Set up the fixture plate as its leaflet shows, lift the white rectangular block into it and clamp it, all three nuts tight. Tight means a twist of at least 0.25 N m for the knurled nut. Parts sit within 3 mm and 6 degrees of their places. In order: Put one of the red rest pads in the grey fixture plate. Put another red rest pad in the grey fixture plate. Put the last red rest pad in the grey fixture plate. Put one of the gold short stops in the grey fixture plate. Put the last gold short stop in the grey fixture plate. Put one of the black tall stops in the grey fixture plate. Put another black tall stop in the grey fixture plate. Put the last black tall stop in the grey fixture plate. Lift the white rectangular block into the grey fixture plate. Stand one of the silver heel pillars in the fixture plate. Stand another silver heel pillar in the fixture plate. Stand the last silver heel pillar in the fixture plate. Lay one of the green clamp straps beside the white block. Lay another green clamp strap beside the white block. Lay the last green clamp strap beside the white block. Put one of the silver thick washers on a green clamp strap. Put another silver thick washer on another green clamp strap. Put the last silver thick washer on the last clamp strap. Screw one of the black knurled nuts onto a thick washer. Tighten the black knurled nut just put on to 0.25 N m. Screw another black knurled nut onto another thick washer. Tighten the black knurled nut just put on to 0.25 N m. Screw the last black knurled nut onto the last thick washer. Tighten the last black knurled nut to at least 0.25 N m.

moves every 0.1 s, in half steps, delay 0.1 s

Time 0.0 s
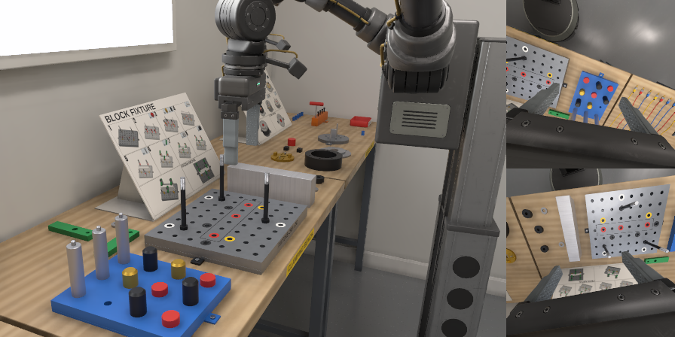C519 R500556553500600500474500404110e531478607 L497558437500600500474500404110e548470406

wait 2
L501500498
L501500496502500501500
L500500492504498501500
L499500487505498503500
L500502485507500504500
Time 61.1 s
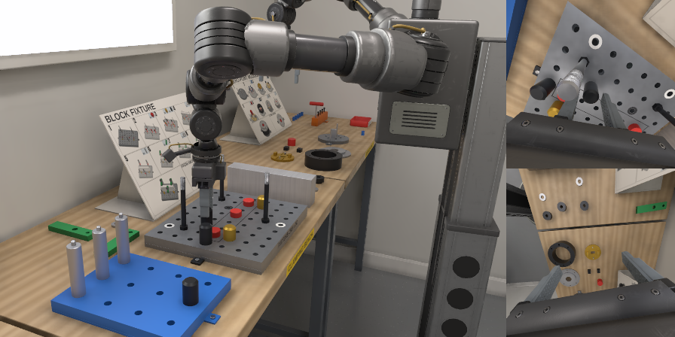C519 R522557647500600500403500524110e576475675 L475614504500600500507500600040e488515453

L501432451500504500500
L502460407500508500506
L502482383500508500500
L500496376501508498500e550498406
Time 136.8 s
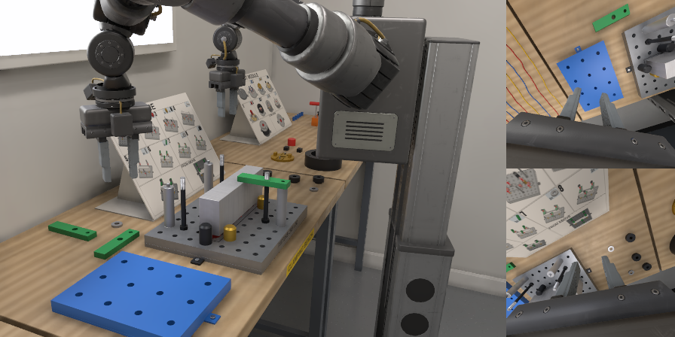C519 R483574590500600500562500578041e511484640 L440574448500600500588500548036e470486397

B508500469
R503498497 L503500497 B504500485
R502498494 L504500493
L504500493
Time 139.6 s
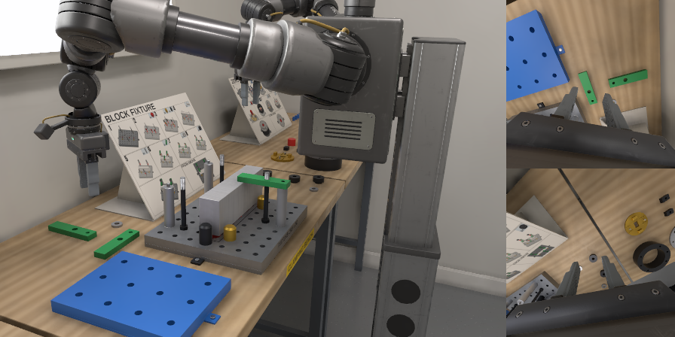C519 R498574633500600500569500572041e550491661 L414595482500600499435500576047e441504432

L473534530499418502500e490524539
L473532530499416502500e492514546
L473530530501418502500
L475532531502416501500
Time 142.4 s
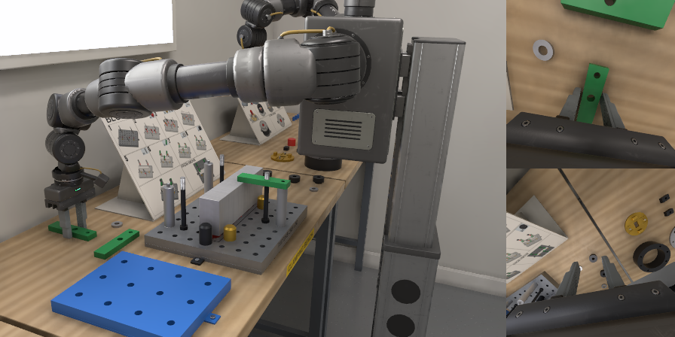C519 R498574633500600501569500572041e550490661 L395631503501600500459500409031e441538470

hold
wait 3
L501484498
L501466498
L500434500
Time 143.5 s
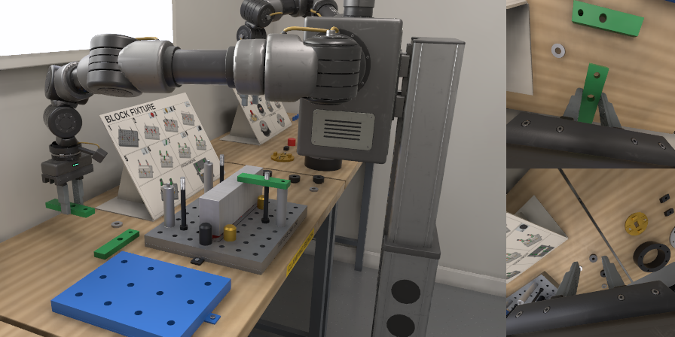C519 R498574633500600500569500572041e550490661 L395613503501600500459500409030e439524465

L506372502500508500500e513398491
L524378512500524500500e520394495
L544390522500544500500e524398494
L562414531500564500500e524414494
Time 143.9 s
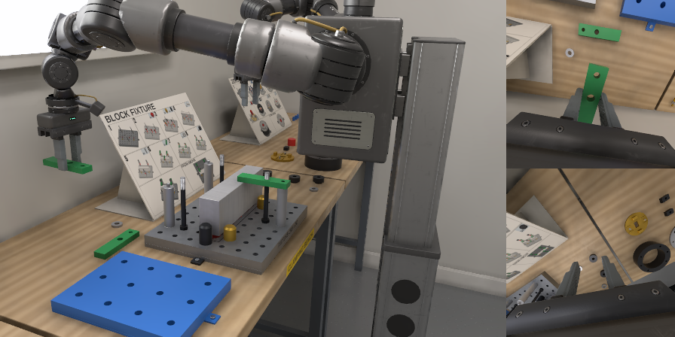C519 R498574633500600501569500572041e549490661 L397586504500600500452500412030e441502462

L574446534500574500500e522436495
L579470539500580500500
L579486539501582498500
L579494539501582498500
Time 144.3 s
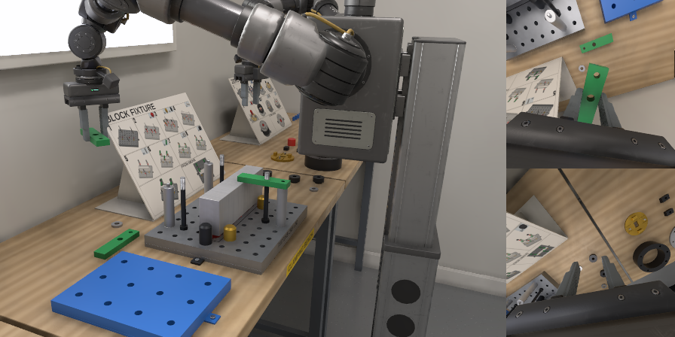C519 R498574633500600500569500572041e549490661 L412573511500600499414499448030e446487461

L579496539500584500500
L579496539500582500500
L581496540500580500500
L581496540500582500500
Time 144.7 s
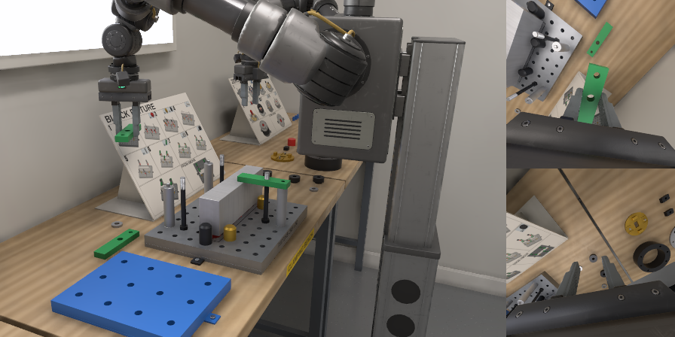C519 R498574633500600501569500572041e549490661 L429573519500600499400500508030e448482464

L577498539501580498500
L579498537501580498500
L579498537500582500500
L579496539500582500500e524478542
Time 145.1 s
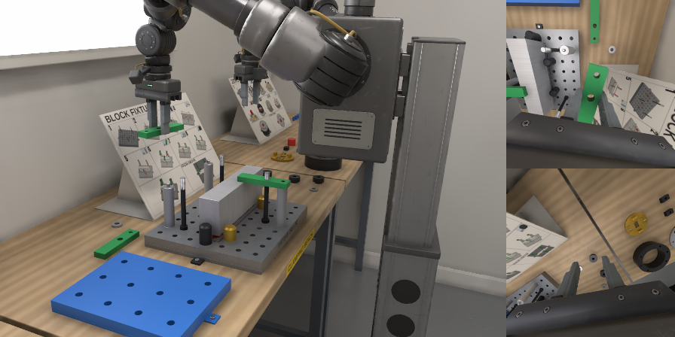C519 R498574633500600501569500572041e549490661 L446573527500600499423500564030e451479471

L577496539501580498500e528478544
L579496539501582498500e530480545
L579500537500582500500e530484549
L577510537500580500500e529492553
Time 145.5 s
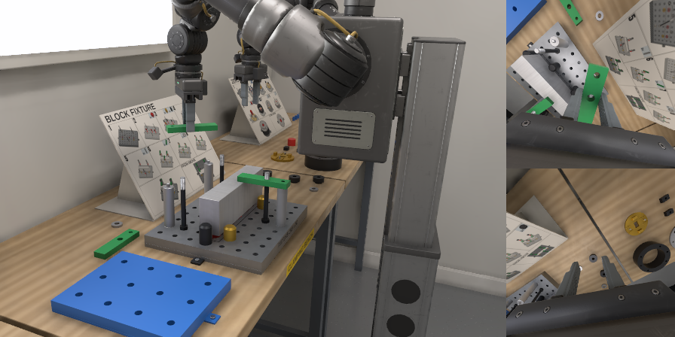C519 R498574633500600501569500572041e549490661 L463573536499600499474500597030e457474481

L573524536501576498500e526504557
L561546528501562498500e515522554
L542562519502542501500e504538549
L522556510502522499500e498536532
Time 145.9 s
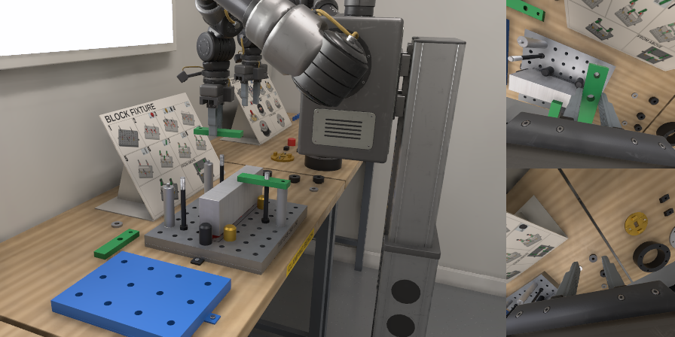C519 R498574633500600501569500572041e549490661 L478579543499600499529501596030e463475493

L508536502501508498500
L501516498
L501502498
hold
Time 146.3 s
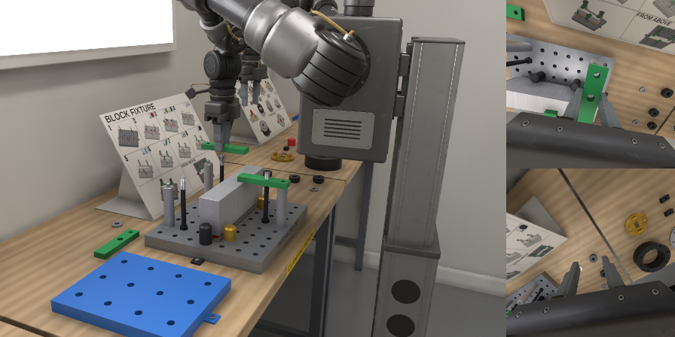C519 R498574633500600501569500572041e549490661 L481588545500600500539500592030e462481498

hold
L500508500
L500518500
L500522500
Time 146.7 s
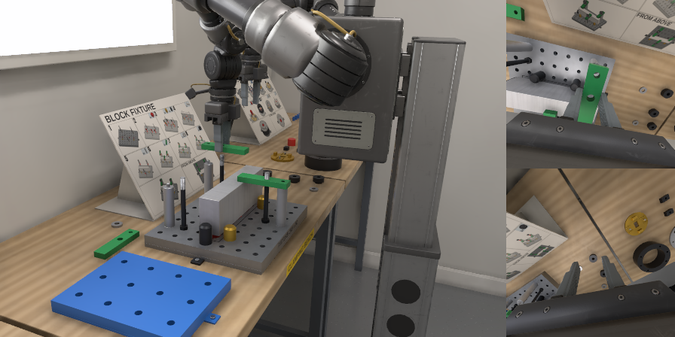C519 R498574633500600501569500572041e549490661 L481589545500600500538500592030e462482498

L500522500
L502524499
L502524499
L500522500
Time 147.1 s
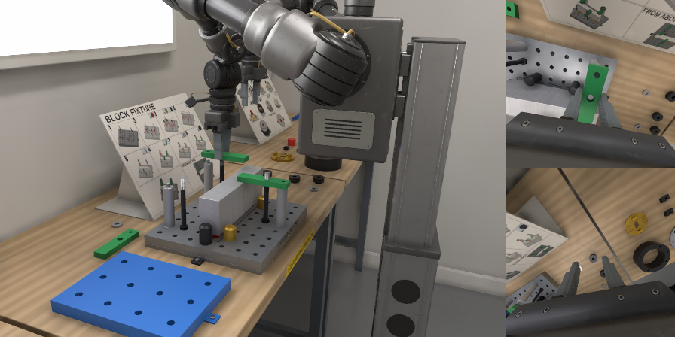C519 R498574633500600501569500572041e549490661 L481594545500600500538500592030e461486500

L500518500
L500510500
hold
hold
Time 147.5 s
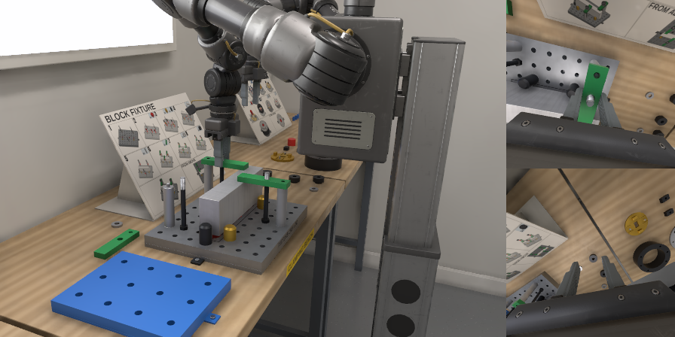C519 R498574633500600501569500572041e549490661 L481599545499600500538500592030e460490501

L501500498500500500514
L501500498500500500511
hold
hold
hold
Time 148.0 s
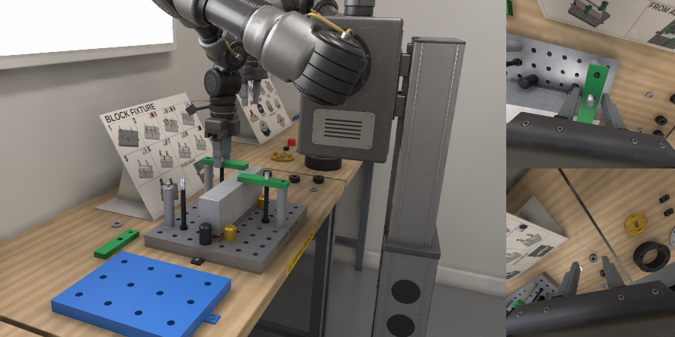C519 R498574633500600501569500572041e549490661 L481599545499600500538500592041e460490501

hold
L500492500
L500476500
L497454497500502500500
L490430489500508500500
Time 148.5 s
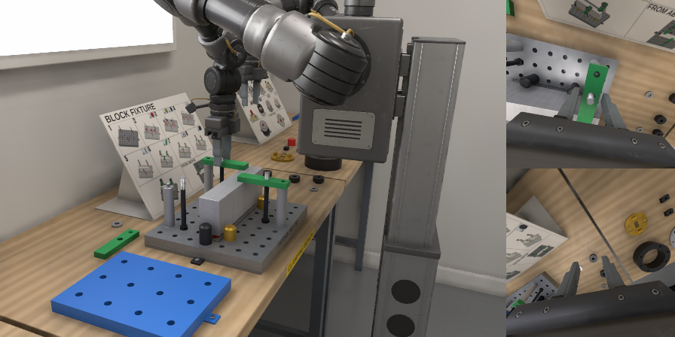C519 R498574633500600500569500572041e549490661 L481596545500600500538500592041e460488500

L469430467500526500500e502438447
L438454438500550500500e487450424
L415480416500568500506e472468408
L407494407500576500500
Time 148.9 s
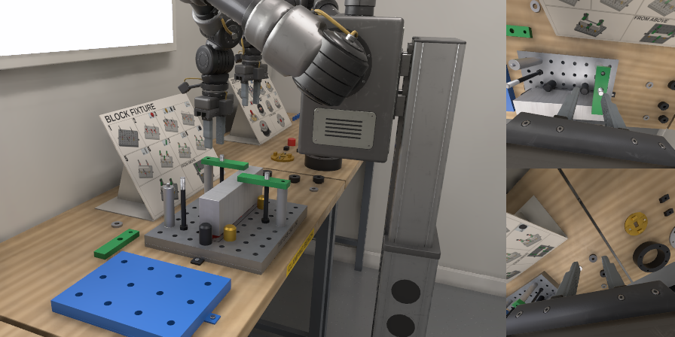C519 R498574633500600500569500572041e549490661 L474584538499600500556500583041e460477489

L405500407500578500500
L408500410500578500500
L405498407498580499500e469518397
L406500409498580501500e461542388
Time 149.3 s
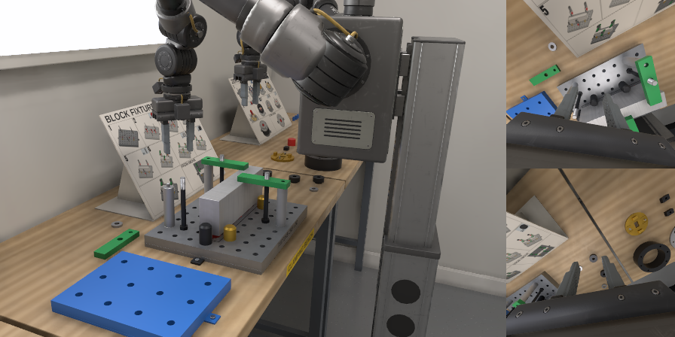C519 R498574633500600501569500572041e549490661 L454583518500600501592500539047e453475468

L408516410500578500500e463556395
L413538413500572500500e469564413
L428568427499560502500e469582436
L451596452499542502500e471588470
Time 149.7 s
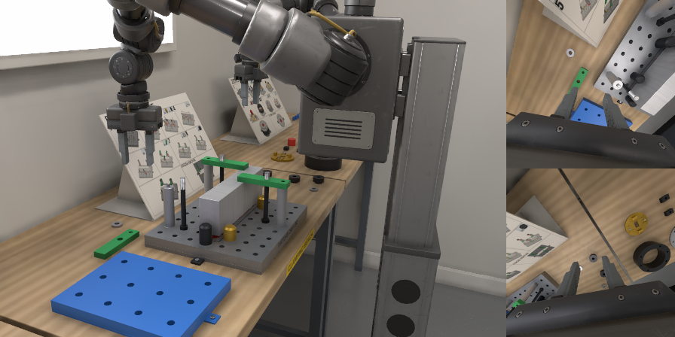C519 R498574633500600501569500572041e550490661 L434587499501600501599500483047e446486446

L472612474498526501500e471596490
L488612491e475598500
L498596499
L501564502
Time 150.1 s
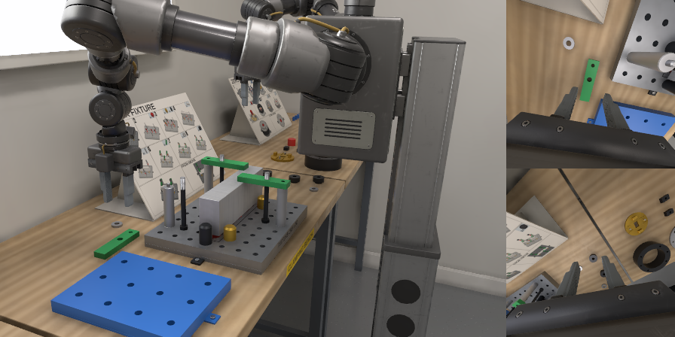C519 R498574633500600501569500572041e550490661 L426609491501600500593499463047e440506441

L501532502
hold
L501502502
hold
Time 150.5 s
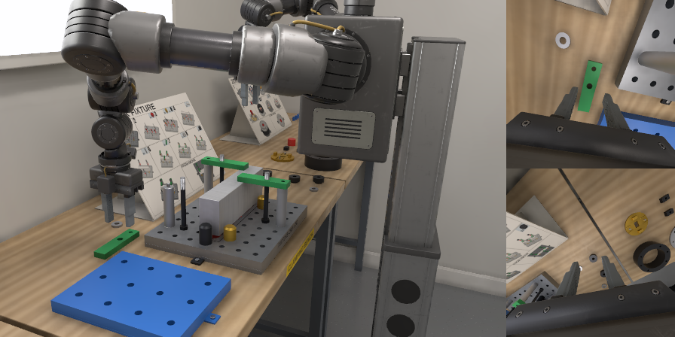C519 R498574633500600501569500572041e549490661 L426618491500600500593500463047e438513443

hold
L498512499
L498526499500502500500
L498544499
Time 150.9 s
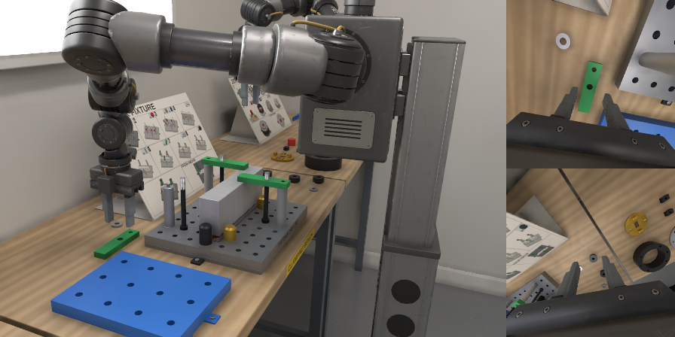C519 R498574633500600501569500572041e549490661 L426619492500600500593500463047e438514443

L498554499
L498548499
L498532501
L500514500e499520496
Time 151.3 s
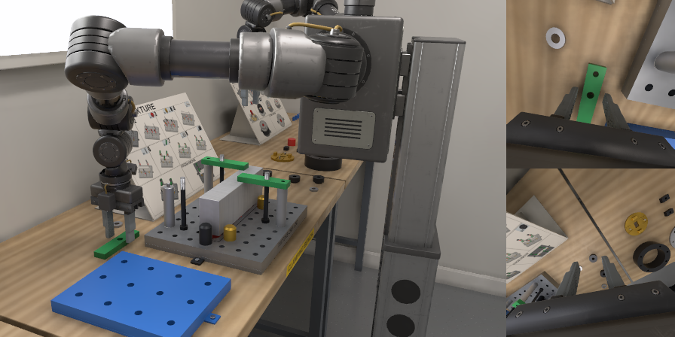C519 R498574633500600501569500572041e549490661 L426629491500600500592500462047e438521445

Le498510493
hold
L500500500500500500470
hold
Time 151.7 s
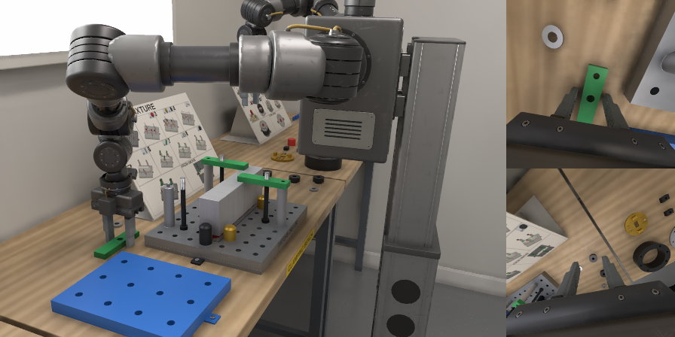C519 R498574633500600501569500572041e550490661 L426631491500600500592500462047e438523444

hold
hold
hold
hold
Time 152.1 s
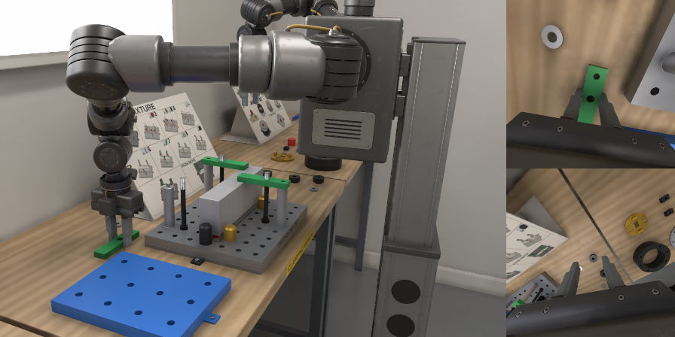C519 R498574633500600501569500572041e549490661 L426631492500600500592500462030e438524445

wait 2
L500486500
L500466500
L499436502
L500408500
L500386500
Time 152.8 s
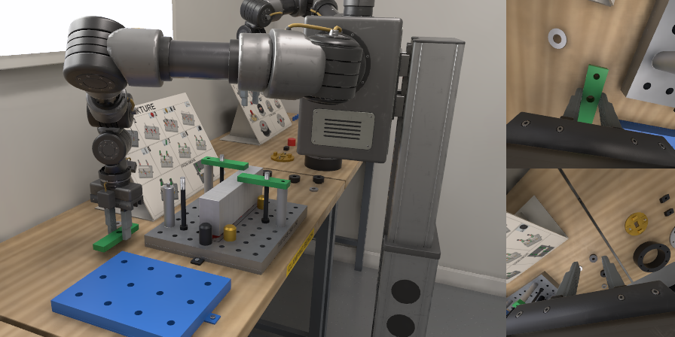C519 R498574633500600501569500572041e549490661 L426624492500600500592500462030e438519443

L504376501500498500500
L512376503500488500500
L522380504500474500500e522418487
L541398509500450500500
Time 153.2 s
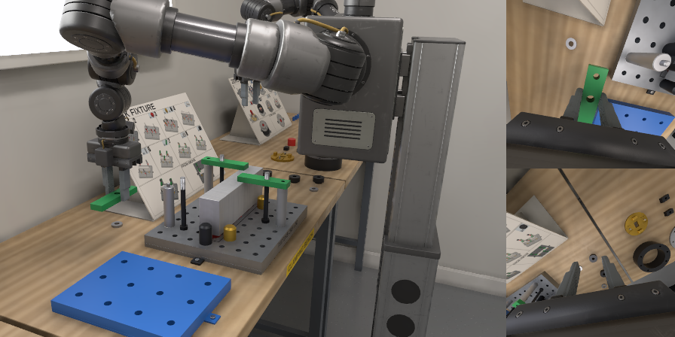C519 R498574633500600501569500572041e549490661 L426599492500600501594501465030e441502438

L557422511500430500500
L565448513499420498500
L565468513501420498500
L565484513500420500500e503490511
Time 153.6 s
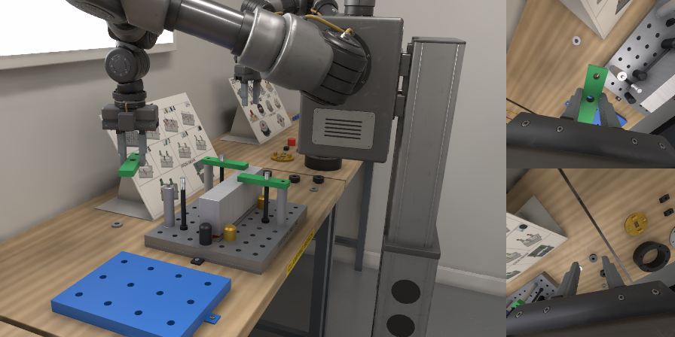C519 R498574633500600501569500572041e549490661 L437582494500600501599500511030e444492436

L565492513500418500500e502490517
L567496513501418498500e500494523
L567500513501420498500e499496527
L559516511498428499500e493508533
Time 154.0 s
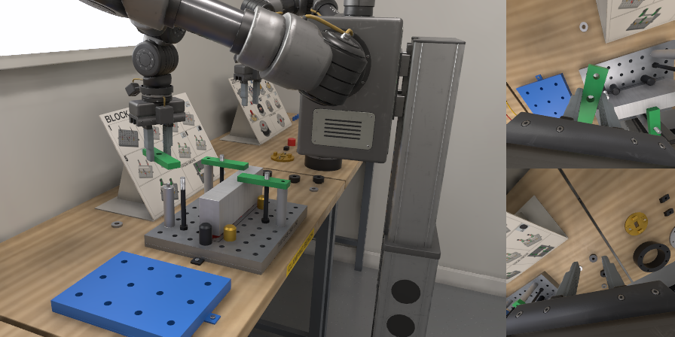C519 R498574633500600501569500572041e549490661 L451580497499600501575500566030e444490439

L549528509498438499500e491518535
L531534506501460498500e490522522
L514528504501484498500
L504516499
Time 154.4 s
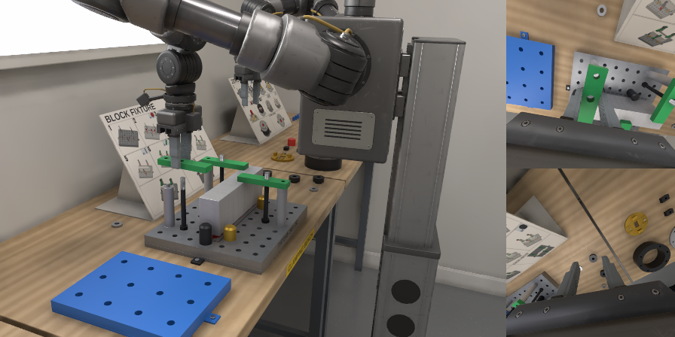C519 R498574633500600500569500572041e550490661 L461586499499600500540500592030e443493446

L501502498500498500500
hold
L502498501
hold
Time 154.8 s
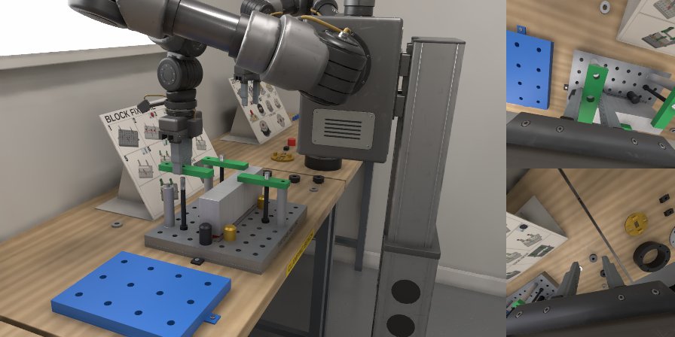C519 R498574633500600501569500572041e549490661 L462588499499600500538500593030e442495446

L500506500500502500500
L498516499
L498522499
L500522500
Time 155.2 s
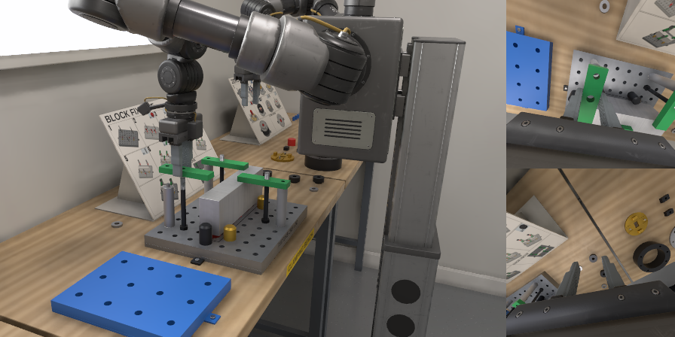C519 R498574633500600501569500572041e549490661 L462590499499600500539500592030e442497447

L502524501
L502524501
L500522500
L500518500
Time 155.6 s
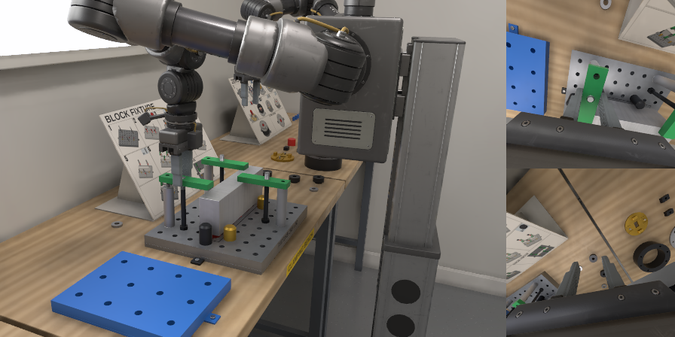C519 R498574633500600501569500572041e549490661 L461596499499600500539500592030e440501448

L500510500
hold
hold
L500500500500500500515
L500500500500500500511
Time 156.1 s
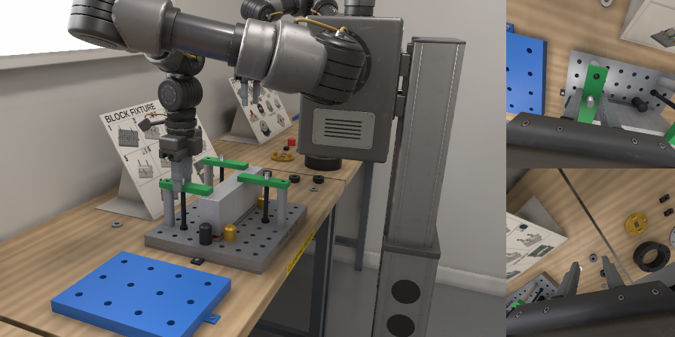C519 R498574633500600501569500572041e549490661 L461599499499600500539500592030e440504448

hold
hold
L500498500
L501486498
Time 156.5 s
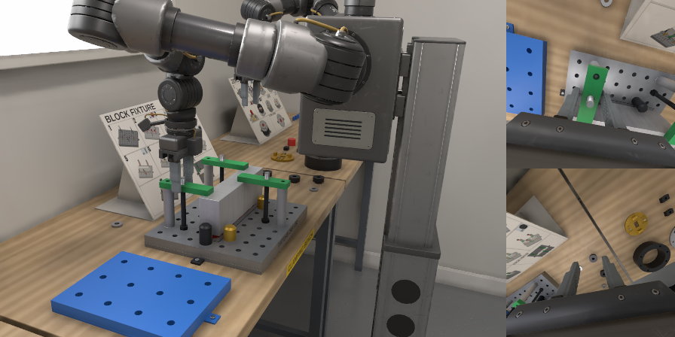C519 R498574633500600501569500572041e549490661 L461599499499600500539500592041e440504448

L498470499500498500500
L484452506500490500500
L465446514500478500504
L429462527500456500500e508472500
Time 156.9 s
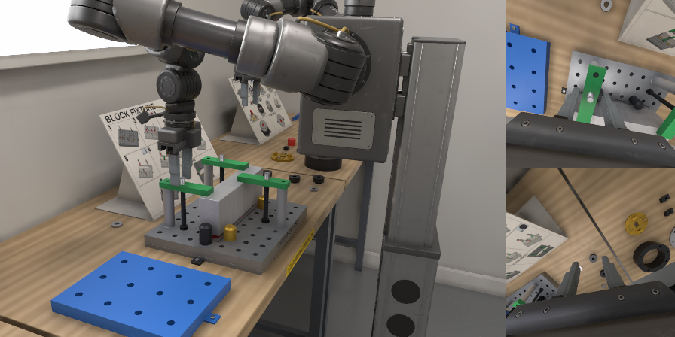C519 R498574633500600501569500572041e549490661 L460593499499600500536500593041e441499447

L397488539500436500500e505482520
L383502546500428500500e502490538
L378510547500426500500e497508549
L385530542500430500500e492534554
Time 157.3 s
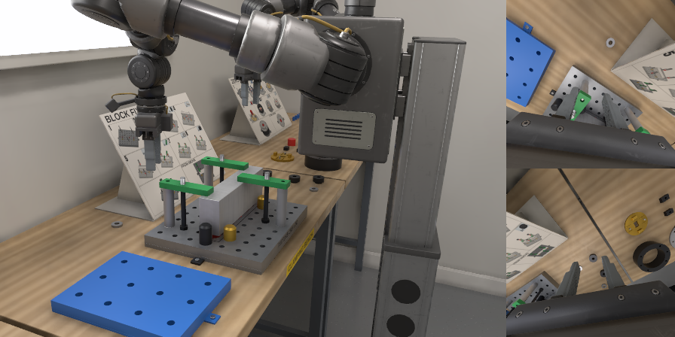C519 R498574633500600501569500572041e549490661 L441588507500600500495500600045e442495451

L401556538499438502500
L426586528499454502500
L452608516501470502500
L478616507
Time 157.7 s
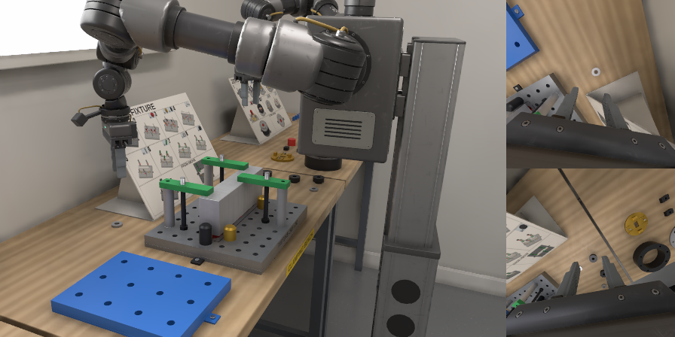C519 R498574633500600501569500572041e549490661 L420599515501600499452501588045e440506463

L493606502499496502500
L501576498
L502548499
L502522501501500502500
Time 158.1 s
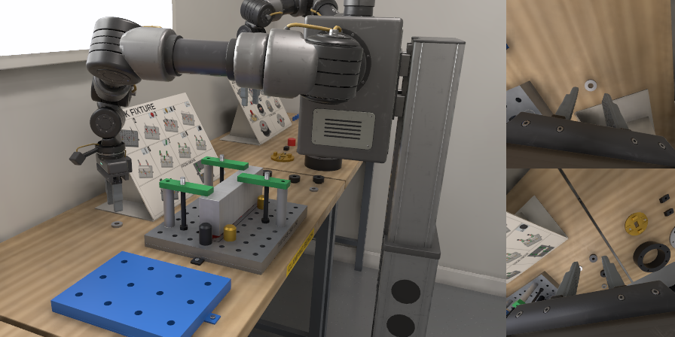C519 R498574633500600501569500572041e549490661 L416620516501600499446501584045e439521467

hold
hold
hold
L500516500
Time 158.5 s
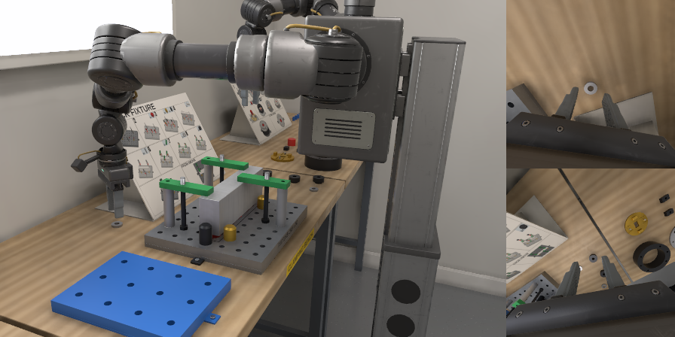C519 R498574633500600501569500572041e549490661 L417623516500600500446500584045e439523467

L502532501
L502540501
L500536500
L500522500
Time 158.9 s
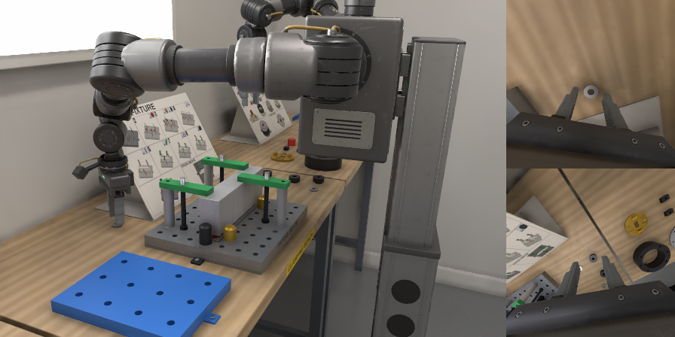C519 R498574633500600501569500572041e549490661 L417628516500600500446500584045e439527468

L500506500
hold
L502500499500500500470
hold
